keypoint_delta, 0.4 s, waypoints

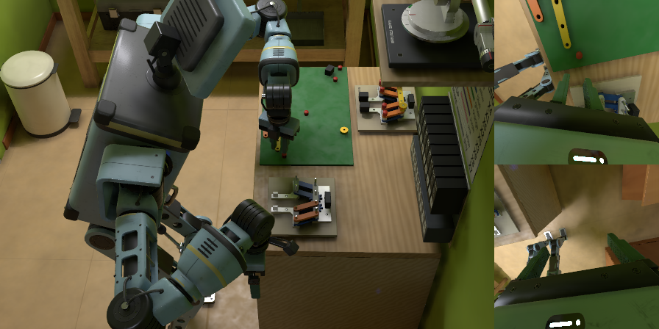R -45 1342 803, 0 100 0, -5 0 -100, 110. L 23 1474 1310, 0 100 -1, 88 -1 -47, 27. Base. Camera 1563, -4 76 64, 100 5 0

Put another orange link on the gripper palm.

R500500500500500500500500500 L461526639504501523493500480 B500500500
